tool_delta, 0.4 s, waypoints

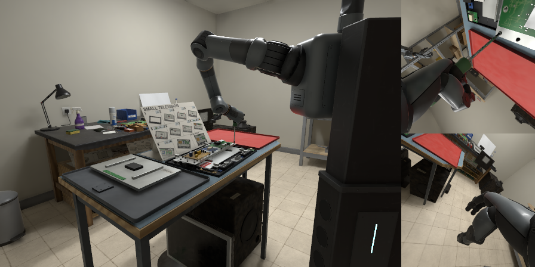R 984 186 1139, 0 100 0, -53 0 85, 63, tips 16 7 123, 27 86 125, 6 86 125, -16 86 121. L 218 203 1296, 23 22 95, -87 -38 30, 0, tips 23 -35 94, 25 -41 67, 6 -39 66, -13 -37 59. Base. Camera 370, 0 22 98, 100 1 0

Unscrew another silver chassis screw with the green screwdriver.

R500501500500500500499t500501500i500499500m500501500r500500500 L510519501468512492500t500499500i500500499m500496497r500496502
